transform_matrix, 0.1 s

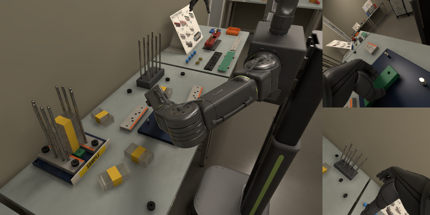R 434 -322 397, 0 0 -100, 100 0 0, 81, tips 13 -10 103, 18 89 104, 3 89 105, -11 90 102, -24 88 86. L 391 171 46, 4 -2 -100, 9 100 -1, 28, tips 13 -17 104, 17 -58 105, 4 -58 105, -11 -57 102, -23 -53 92. Base. Camera 103 882 691, 33 -72 -61, -91 -42 1
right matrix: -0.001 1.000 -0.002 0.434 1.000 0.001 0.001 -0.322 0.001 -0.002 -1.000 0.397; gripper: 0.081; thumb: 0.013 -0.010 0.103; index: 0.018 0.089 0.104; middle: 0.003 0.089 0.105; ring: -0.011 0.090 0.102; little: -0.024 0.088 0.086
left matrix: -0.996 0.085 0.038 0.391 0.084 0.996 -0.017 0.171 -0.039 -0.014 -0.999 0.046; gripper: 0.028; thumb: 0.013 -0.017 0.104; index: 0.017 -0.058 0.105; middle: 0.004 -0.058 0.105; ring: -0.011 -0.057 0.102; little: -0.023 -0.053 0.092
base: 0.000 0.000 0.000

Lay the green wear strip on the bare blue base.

right matrix: -0.001 1.000 -0.002 0.435 1.000 0.001 0.001 -0.322 0.001 -0.002 -1.000 0.396
left matrix: -0.996 0.085 0.037 0.392 0.084 0.996 -0.017 0.171 -0.038 -0.014 -0.999 0.040; gripper: 0.014; thumb: 0.014 -0.046 0.094; index: 0.017 -0.041 0.099; middle: 0.004 -0.049 0.102; ring: -0.010 -0.052 0.101
